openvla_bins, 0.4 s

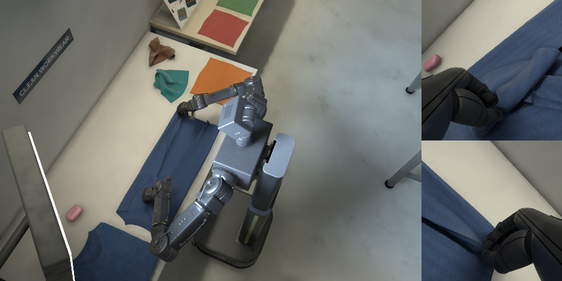R -156 -136 2153, -3 49 87, -92 -36 17, 1, tips 14 34 103, 18 48 105, 4 48 104, -11 46 103, -24 47 93. L -291 282 1908, 7 51 86, 97 18 -18, 0, tips 13 -34 105, 18 -47 106, 3 -46 105, -11 -44 102, -25 -45 92. Base. Camera 2641, 3 -49 -87

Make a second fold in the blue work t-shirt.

142 131 123 128 128 127 98 127 118 129 128 136 129 128 134 128 128 135 128 129 135 127 141 131 121 127 136 125 101 128 141 129 128 120 128 128 121 128 129 120 127 129 121 127 128 128 128
